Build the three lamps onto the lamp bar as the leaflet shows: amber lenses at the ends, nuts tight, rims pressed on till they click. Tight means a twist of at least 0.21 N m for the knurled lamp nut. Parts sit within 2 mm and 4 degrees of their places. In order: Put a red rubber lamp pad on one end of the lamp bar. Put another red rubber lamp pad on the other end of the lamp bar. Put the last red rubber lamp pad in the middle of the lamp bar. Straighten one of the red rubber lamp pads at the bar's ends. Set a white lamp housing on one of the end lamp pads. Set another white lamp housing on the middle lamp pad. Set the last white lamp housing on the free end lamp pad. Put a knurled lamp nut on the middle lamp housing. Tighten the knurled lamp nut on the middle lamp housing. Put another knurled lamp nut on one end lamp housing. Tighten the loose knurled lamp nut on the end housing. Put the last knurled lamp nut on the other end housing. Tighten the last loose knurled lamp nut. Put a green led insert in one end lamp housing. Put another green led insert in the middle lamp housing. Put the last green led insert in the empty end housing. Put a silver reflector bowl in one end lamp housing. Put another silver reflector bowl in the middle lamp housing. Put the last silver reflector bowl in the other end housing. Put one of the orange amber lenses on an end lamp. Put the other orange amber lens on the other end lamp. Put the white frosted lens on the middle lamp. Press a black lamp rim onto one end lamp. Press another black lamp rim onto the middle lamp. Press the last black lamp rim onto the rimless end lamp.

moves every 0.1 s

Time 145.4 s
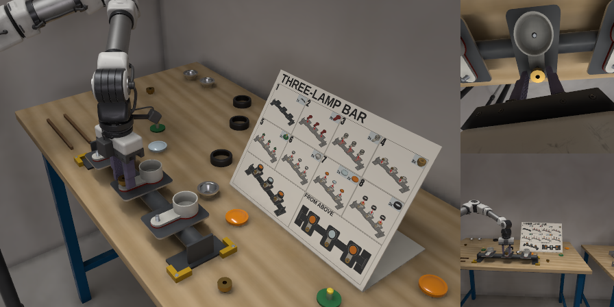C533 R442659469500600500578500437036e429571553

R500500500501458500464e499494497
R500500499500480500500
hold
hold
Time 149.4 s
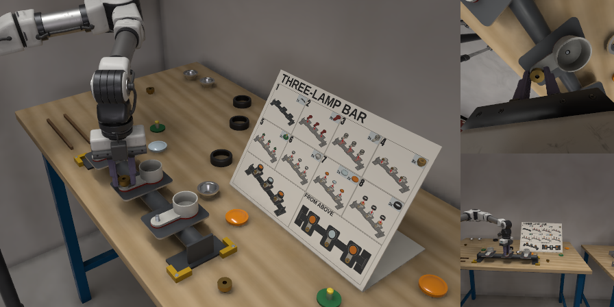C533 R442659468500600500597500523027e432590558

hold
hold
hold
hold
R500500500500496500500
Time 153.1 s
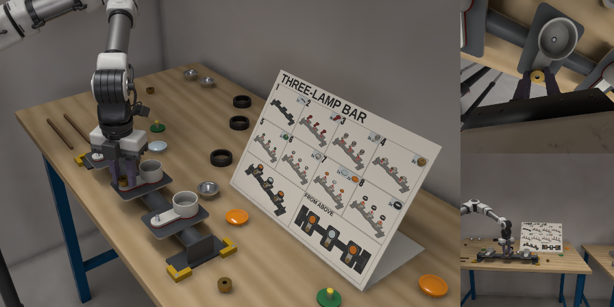C533 R442659468500600500596500472027e429570553

hold
R500500500500504500500
R500500500500524500500
R500500500500544500500
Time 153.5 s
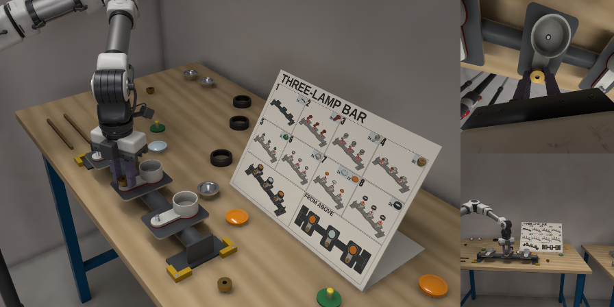C533 R442659468500600500586500449027e429571553

R500500500500554500500
R499500500500555500500
R499500500499555500500
R499500500499556500500
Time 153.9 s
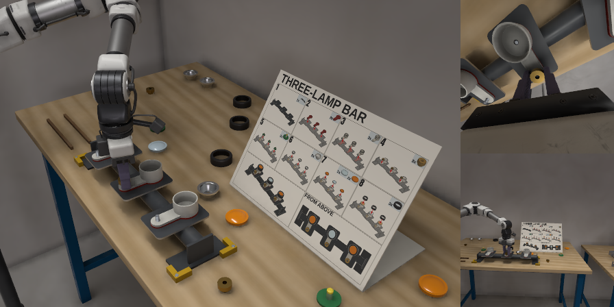C533 R442659468500600500521500402027e430575554

R499500500499556500500
R499500500499556500500
R499500501499556500500
R499500501499556500500
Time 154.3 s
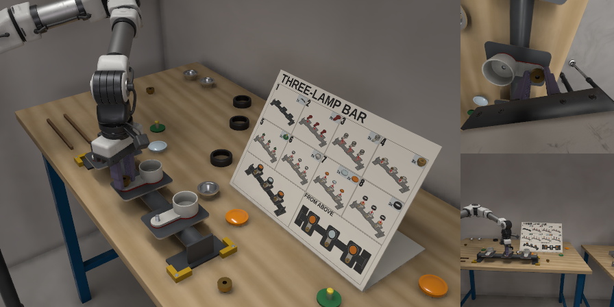C533 R442659468501600500441500419027e431579555

R499500501500555501500
R499500501500555501500
R499500501500556500500
R500500502500556500500
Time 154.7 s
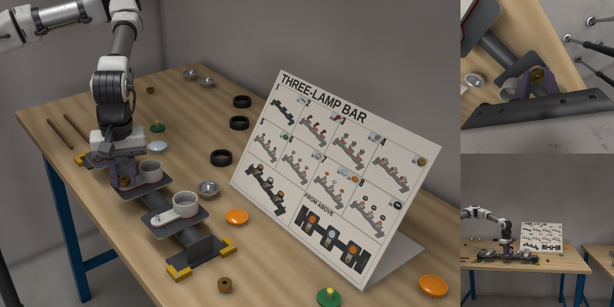C533 R442659468500600500401500490027e431582556

R500500502500555500500
R500500502500555500500
R500500502500556500500
R501500502500556500500
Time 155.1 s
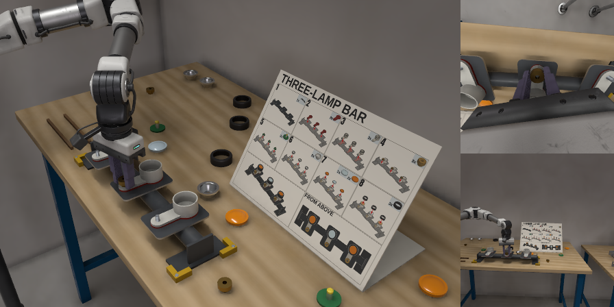C533 R442659468500600500426500567027e431585557

R501500501500556500500
R501500501499555500500
R501500501499555500500
R501500501499556499500
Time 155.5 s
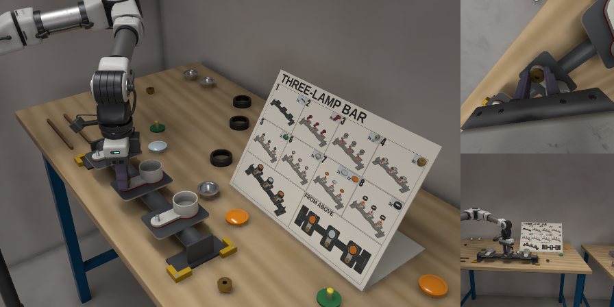C533 R442659468499600500500500600027e432587557

R502500501499556499500
R502500500499555500500
R501500500499555500500
R501500500499552500500
